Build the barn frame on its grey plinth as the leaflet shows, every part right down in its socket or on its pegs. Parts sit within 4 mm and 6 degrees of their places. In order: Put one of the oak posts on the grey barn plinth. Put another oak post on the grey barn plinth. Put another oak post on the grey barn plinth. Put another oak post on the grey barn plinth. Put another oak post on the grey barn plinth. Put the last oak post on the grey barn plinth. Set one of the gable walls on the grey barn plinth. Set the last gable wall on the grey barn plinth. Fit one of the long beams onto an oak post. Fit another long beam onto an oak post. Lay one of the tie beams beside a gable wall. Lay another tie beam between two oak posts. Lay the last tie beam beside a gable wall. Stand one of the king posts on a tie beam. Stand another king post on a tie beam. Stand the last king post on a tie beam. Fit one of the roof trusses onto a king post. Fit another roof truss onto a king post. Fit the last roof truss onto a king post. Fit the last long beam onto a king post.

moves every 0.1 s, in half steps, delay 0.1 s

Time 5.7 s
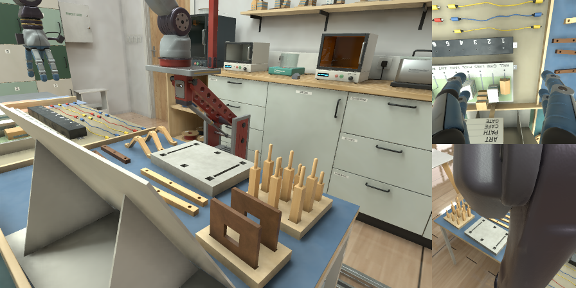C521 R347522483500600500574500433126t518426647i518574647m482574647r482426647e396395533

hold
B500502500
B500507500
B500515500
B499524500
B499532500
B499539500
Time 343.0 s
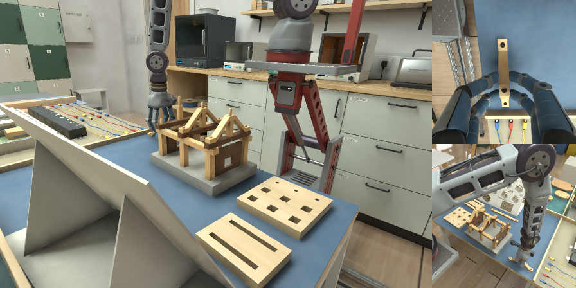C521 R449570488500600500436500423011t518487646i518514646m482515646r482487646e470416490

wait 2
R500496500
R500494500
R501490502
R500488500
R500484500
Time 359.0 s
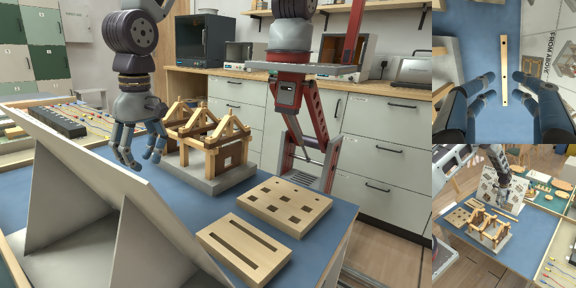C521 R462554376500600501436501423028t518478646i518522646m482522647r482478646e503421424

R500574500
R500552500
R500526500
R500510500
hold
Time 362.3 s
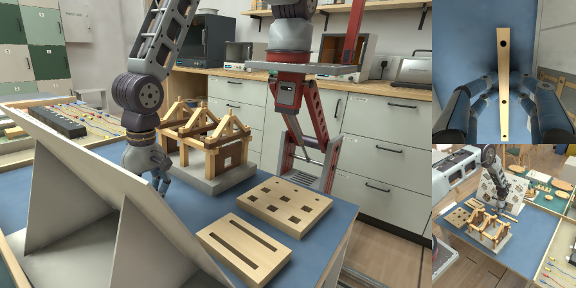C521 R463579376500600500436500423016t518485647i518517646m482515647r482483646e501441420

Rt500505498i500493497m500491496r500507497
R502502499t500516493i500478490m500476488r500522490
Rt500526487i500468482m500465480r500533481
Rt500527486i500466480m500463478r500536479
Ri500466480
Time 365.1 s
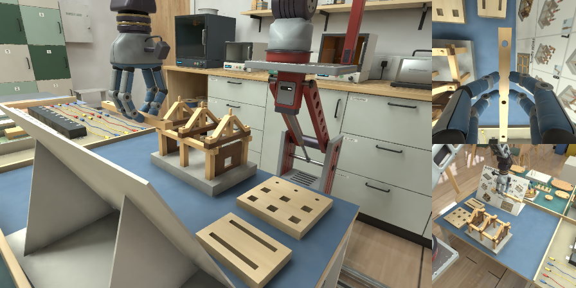C521 R464524378500600500436500423011t519487646i518515646m482513646r482486646e509400431

R547462560
R556478571
R558490574502502499500
R558498574
R560500573500502500500
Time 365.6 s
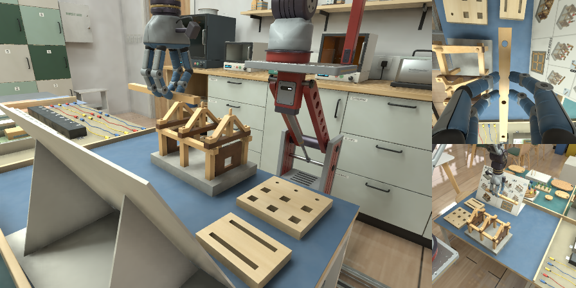C521 R477517394500600500435500424011t519487646i518515646m482513646r482486646e517384440

R561500574500502500500
R562500576502504499500
R559500575
R558504574
R551514564500502500500
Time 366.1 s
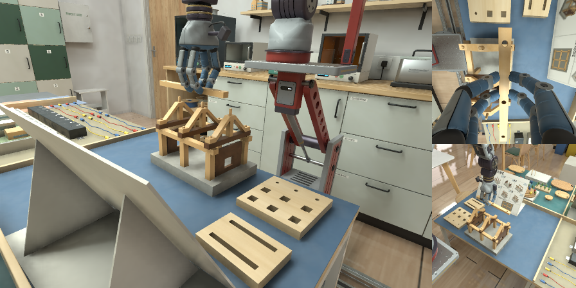C521 R493517414500600500434500425011t519487646i518515646m482513646r482486646e523374449

R540526550
R522534528
R507532509502500499500
R500520500
R499506498
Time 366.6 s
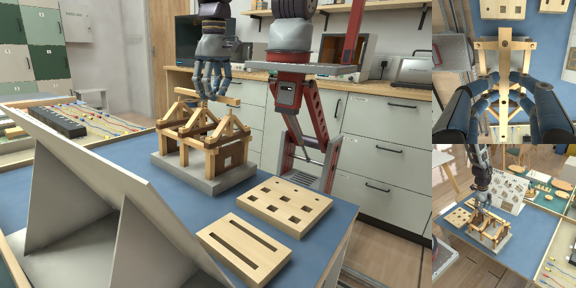C521 R499524422500600500433500426011t519487646i518515646m482513646r482486646e523373449

hold
hold
hold
R497500502i500465479
R494502502
hold
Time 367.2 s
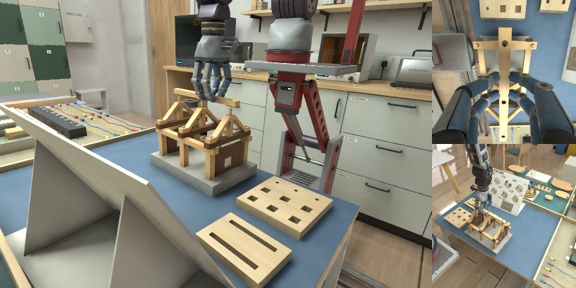C521 R499525422500600500433500426011t519487646i518515646m482513646r482486646e523374449

R500504500
R501504502
R501504502
R500504500
R500504500
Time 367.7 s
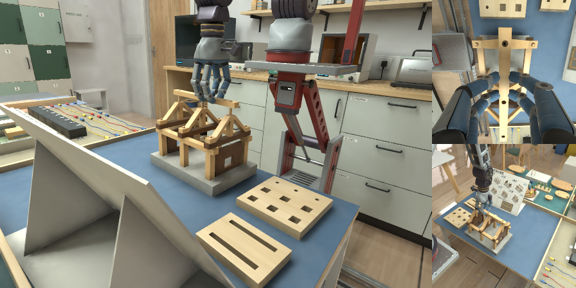C521 R499526423500600500433500426011t519487646i518515646m482513646r482486646e522375448

R500504500
R500504500
hold
R497504500
R498504501
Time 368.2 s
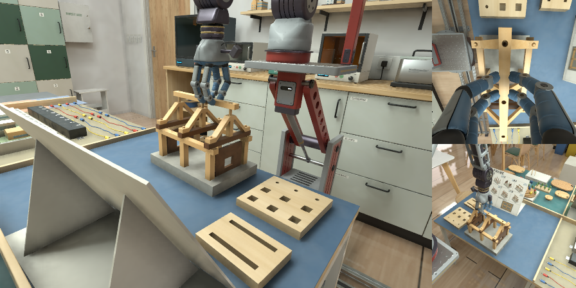C521 R499527422500600500433500426011t519487646i518515646m482513646r482486646e521376448

R500504500
R500502500
R500504500
R500504500
R500504500
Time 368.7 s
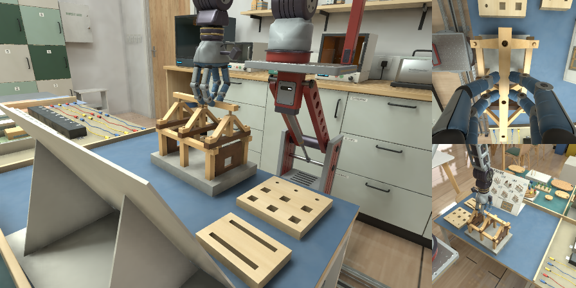C521 R498528423500600500433500426011t519487646i518515646m482513646r482486646e521376447

R500504500
R500504500
hold
R500502500
R500504500
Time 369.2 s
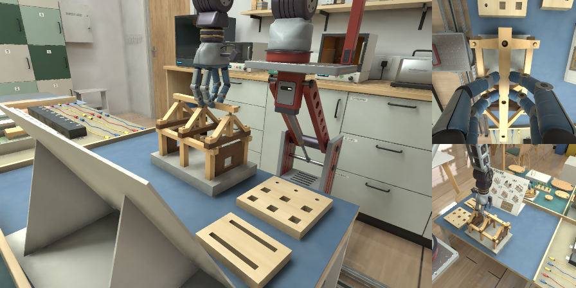C521 R499529423500600500433500426011t519487646i518515646m482513646r482486646e520377447

R500504500
R500504500
hold
R500504500
hold
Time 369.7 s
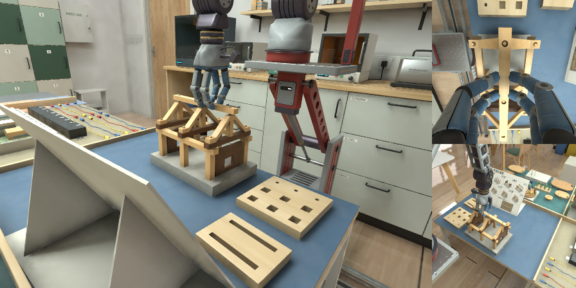C521 R498529422500600500433500426011t519487646i518515646m482513646r482486646e520378446

R500504500i501465479m501464479
hold
R500504500
R500504500
R500506500
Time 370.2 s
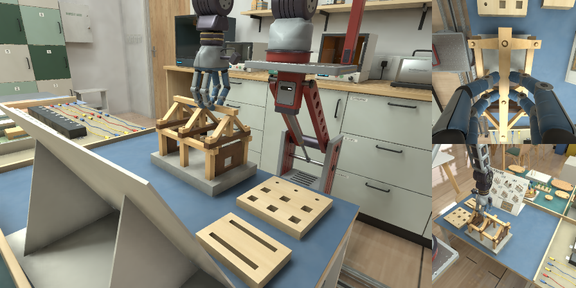C521 R499530423500600500433500426011t519487646i518515646m482513646r482486646e519378446

R500506500
hold
R500504500
R500506500
R500500500
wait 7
R500502500
R500504500
hold
hold
hold
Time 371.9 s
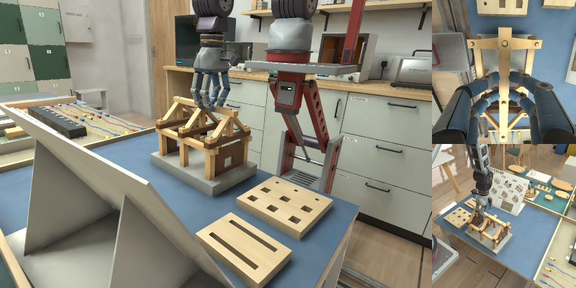C521 R499531423500600500433500426011t519487646i518514645m482513646r482486645e519379445

Ri501465479m501465479r501535479
R500504500
hold
hold
R500500500
Rt499523487i501467480m501467481r501532481
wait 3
Rt500521489i501470483m501470483r501529483
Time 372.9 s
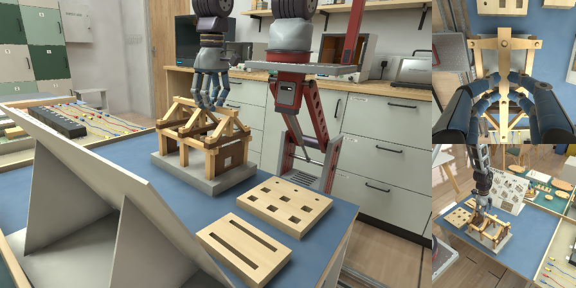C521 R499531423500600501433500426007t518489645i518512645m482511646r482488645e519379445

Rt500510496i500486494m500485494r500514494
Rt500499500i500499500m500499500r500501500
Ri500501500m500501500r500499500
hold
Rt500500499i500500499m500500499r500500499
Rt500499500i500501500m500501500r500499500
Rt500494500i500506500m500506500r500495500
Rt500489501i500511501m500513500r500489501
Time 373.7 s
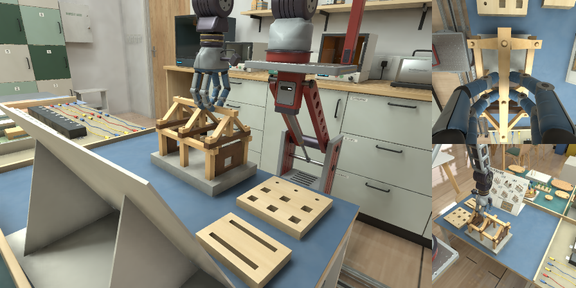C521 R499531422500600500433500426013t518486645i518515645m482514646r482485645e519379445

Rm500511500
Ri500506501r500494501
Rm500502501
hold
hold
R500480500t500497500i500503500m500503500r500497500
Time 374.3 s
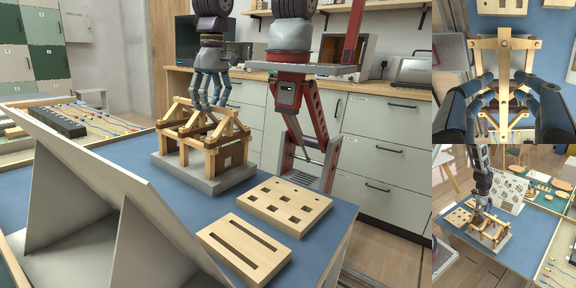C521 R499531422500600500433500426034t518475646i518525646m482525647r482475646e519379445

R502458499t500493500i500506500m500506500r500493500
R505438496t500490500i500510500m500510500r500490500
R513436490t500489500i500511500m500511500r500489500
R530448474t500489500i500512500m500512500r500488500
R545470454t500489500i500512500m500512500r500488500
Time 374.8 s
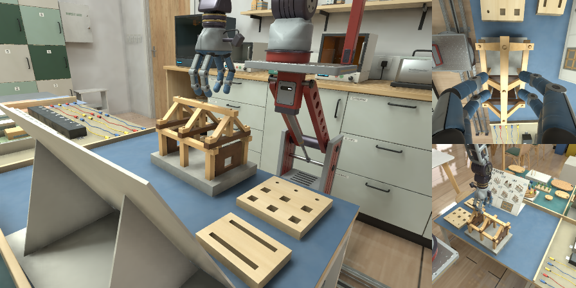C521 R500519421500600500433500426055t518464646i518535646m482535647r482465646e525371451

R558488441500498500500t500489500i500512500m500512500r500488500
R563496438t500488500i500512500m500512500r500488500
R567500437i500509500m500509500r500491500
R568502434
R568502434
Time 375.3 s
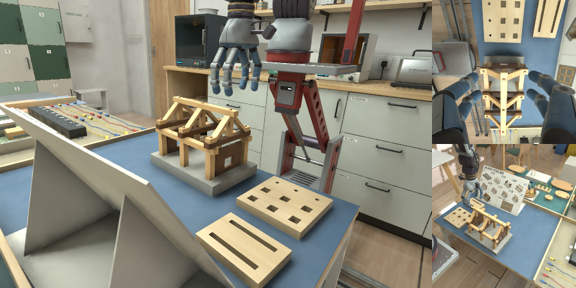C521 R516516406500600501434500425087t518448647i518551647m482551647r482449647e537370445

R568502434
R567500437
R566498438
R566498438
R565498436
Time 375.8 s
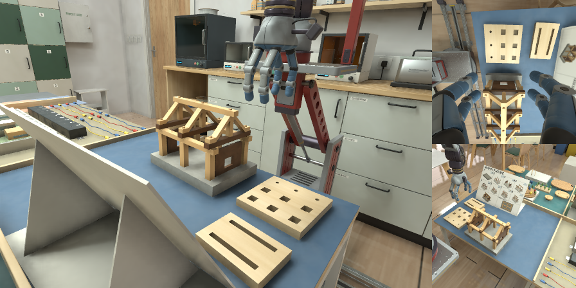C521 R533516389500600501434500425089t518447646i518553647m482552647r482447647e547373437

R553498448
R537498466
R518500484
R505500493
hold
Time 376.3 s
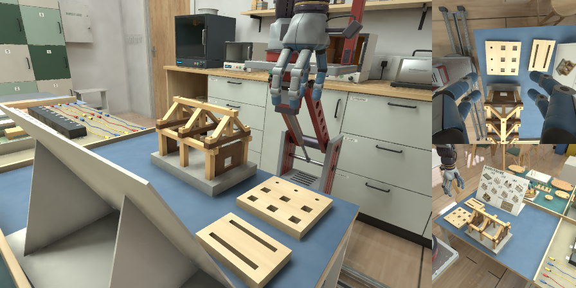C521 R543516380500600500434500425089t518447646i518553647m482552647r482447647e554375432

hold
hold
hold
hold
hold
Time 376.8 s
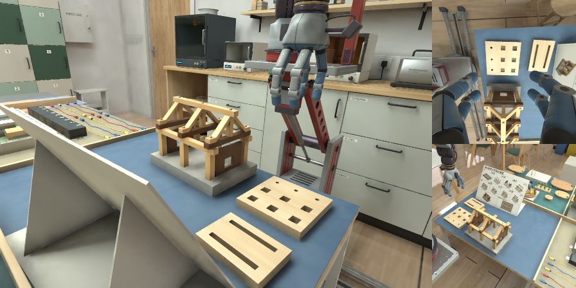C521 R543516380500600500434500425089t518447646i518553647m482552647r482447647e554375432

hold
hold
